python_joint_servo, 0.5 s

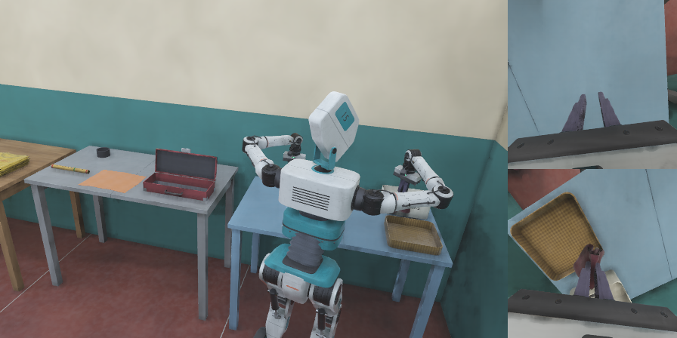R joints 96 59 -80 94 -88 97 -121, 506 -327 999, 13 5 -99, 38 92 10, 10. L joints 103 51 -100 91 -82 90 -131, 500 297 942, 0 0 -100, -17 99 0, 30. Torso joints 330. Base. Camera -1425 -405 1895, 82 41 -40, 47 -88 5
right.servo_j([1.672, 1.022, -1.388, 1.644, -1.536, 1.698, -2.113])
right.gripper.move(0.010)
left.servo_j([1.794, 0.897, -1.740, 1.589, -1.429, 1.573, -2.291])
left.gripper.move(0.030)
torso.move(0.330)
base.move(0.000, 0.000, 0.000)

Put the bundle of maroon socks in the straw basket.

right.servo_j([1.665, 1.079, -1.381, 1.642, -1.543, 1.698, -2.111])
right.gripper.move(0.005)
left.servo_j([1.794, 0.896, -1.741, 1.589, -1.430, 1.574, -2.290])
